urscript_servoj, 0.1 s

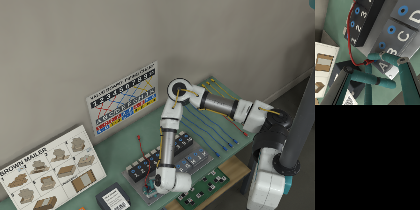R joints 98 9 -122 112 -128 83 148, 502 -22 74, 60 -20 -78, -62 50 -61, 38, tips 0 53 154, 13 0 199, -7 7 200. Torso joints 401. Base. Camera 153 752 1565, 23 -63 -74, -95 -32 -2
servoj([1.7065, 0.1533, -2.1318, 1.9471, -2.2421, 1.4476, 2.5877])
rq_move(200)
set_thumb([0.000, 0.053, 0.154])
set_index([0.013, 0.000, 0.199])
set_middle([-0.007, 0.007, 0.200])
set_torso([0.401])
set_base([0.000, 0.000, 0.0000])

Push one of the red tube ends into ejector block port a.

servoj([1.6911, 0.1771, -2.1310, 1.9816, -2.3014, 1.4513, 2.6325])
rq_move(221)
set_thumb([0.000, 0.053, 0.155])
set_index([0.003, 0.000, 0.197])
set_middle([0.003, 0.005, 0.197])
set_torso([0.403])
set_base([0.000, 0.000, -0.0002])
